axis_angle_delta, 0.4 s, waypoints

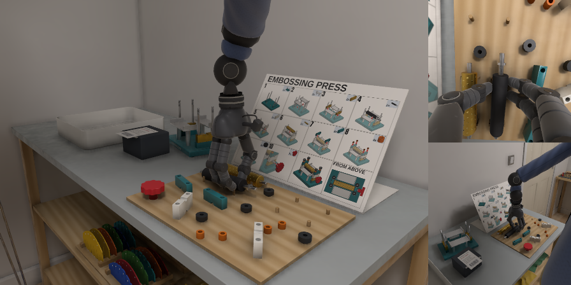R 647 -356 43, 0 -9 -100, -100 -9 1, 27, tips 0 -25 176, 15 25 178, -15 24 178. Base. Camera 107 -975 389, 58 76 -29, 79 -61 0

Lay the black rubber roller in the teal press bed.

position: 0.0 0.1 1.0; rotation: 0.51 0.85 0.12 0.1; gripper: 1.2; thumb: 0.0 1.7 -0.6; index: 0.0 -1.2 -0.3; middle: 0.0 -1.5 -0.6
base: 0.0 0.0 0.0
